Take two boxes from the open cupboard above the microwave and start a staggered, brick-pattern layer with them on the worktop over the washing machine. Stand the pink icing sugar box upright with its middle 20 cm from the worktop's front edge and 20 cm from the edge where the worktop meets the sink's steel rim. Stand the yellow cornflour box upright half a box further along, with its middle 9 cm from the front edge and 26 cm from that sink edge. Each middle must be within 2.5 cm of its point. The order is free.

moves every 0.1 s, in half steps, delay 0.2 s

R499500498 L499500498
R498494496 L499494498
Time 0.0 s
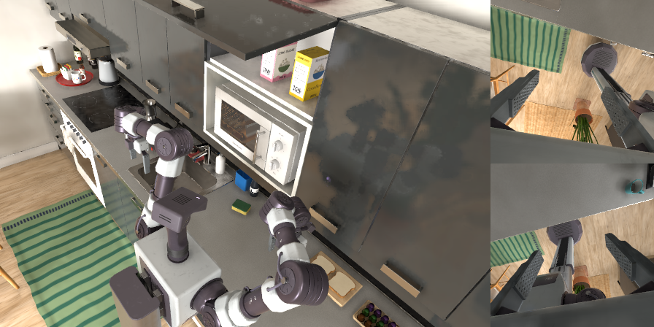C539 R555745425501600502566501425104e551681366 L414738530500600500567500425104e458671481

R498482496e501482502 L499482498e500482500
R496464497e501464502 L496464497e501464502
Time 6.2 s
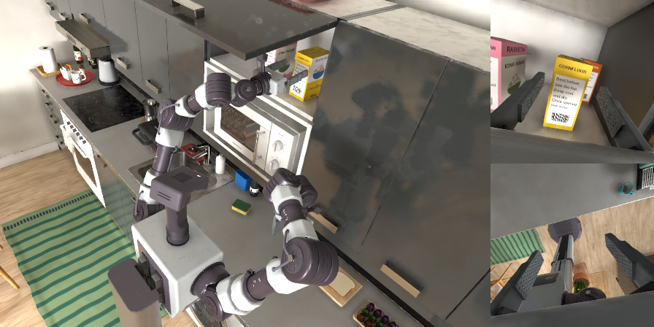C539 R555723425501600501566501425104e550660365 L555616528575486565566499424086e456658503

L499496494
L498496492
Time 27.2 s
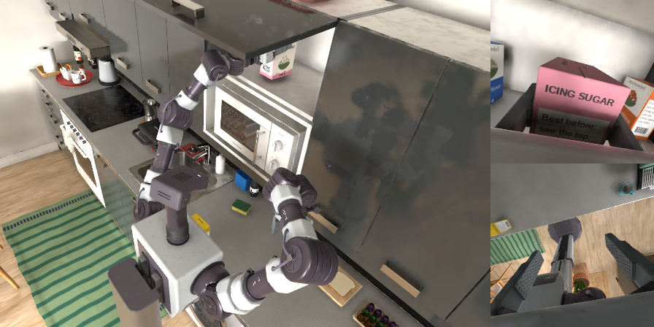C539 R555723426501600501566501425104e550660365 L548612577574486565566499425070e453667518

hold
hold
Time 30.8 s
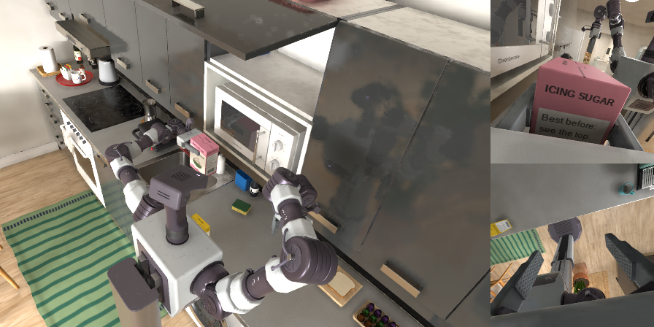C539 R554723426501600501566501425104e550660365 L481736551569495428428502431070e389739538

L517636523494500497500
L523622529491504496500e573578526
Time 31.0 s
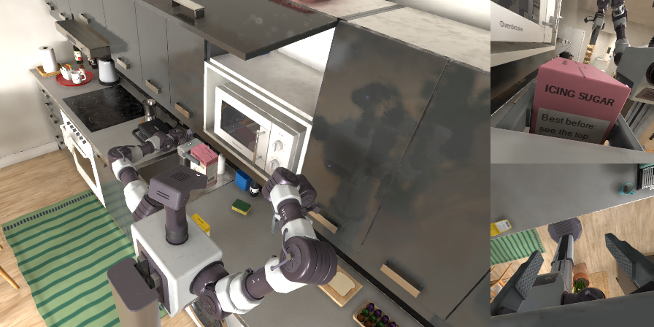C539 R554723426501600501566501425104e550660365 L481750553569493428428503431070e391743539

L529606528489506497500
L527580520490508499500
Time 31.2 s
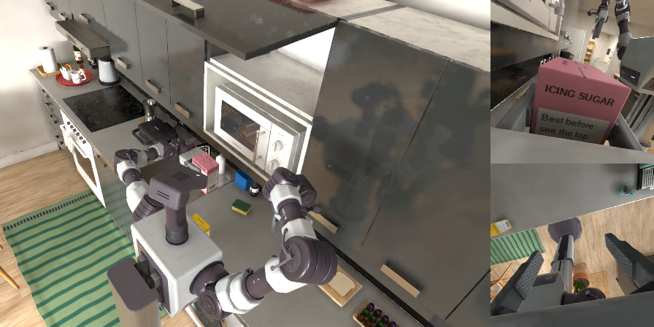C539 R555723426501600501566501425104e551660365 L483763557569491428428503431070e397749542

L522550511492506498500
L511520499
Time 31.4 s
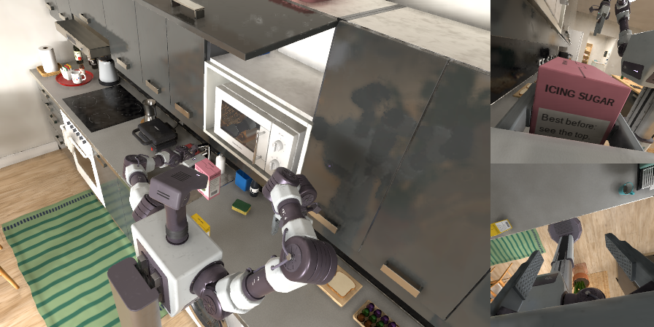C539 R555723426501600501566500425104e550660365 L486773560567488426426500433070e405757544

L503502494
hold
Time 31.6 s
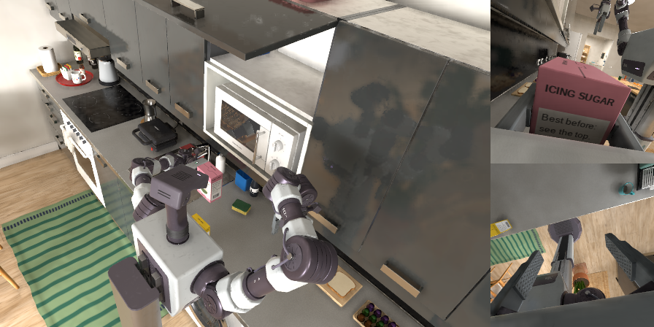C539 R555724426501600501566501425104e550660365 L487777561565486426425500434070e409760544

L499492494
hold
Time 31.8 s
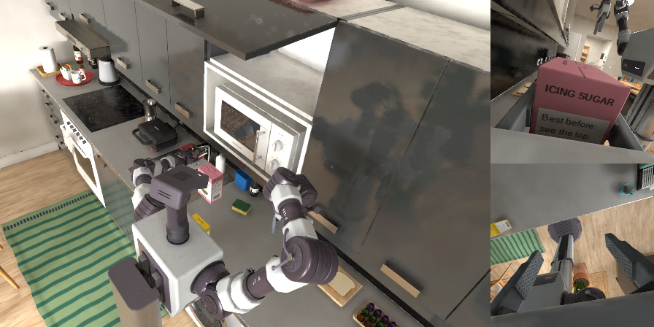C539 R555723426501600501566501425104e550660365 L487776561565486426425500434070e409760544

L503494496
hold
